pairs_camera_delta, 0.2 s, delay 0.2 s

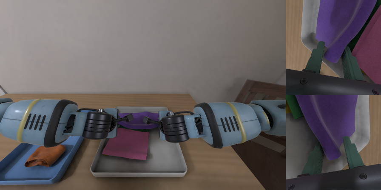R 92 145 491, -2 22 97, 0 -97 22, 35. L -130 134 486, 2 22 97, 0 97 -22, 31. Base. Head 0 32. Camera 1183, 0 -85 -53

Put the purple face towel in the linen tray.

R: position x=+5 y=+2 z=-10 grip=+7 | L: position x=-5 y=-8 z=-15 rotation rx=+0.1 ry=+0.0 rz=+0.0 grip=+11 | base forward=+0 left=+0 turn_left=+0.0
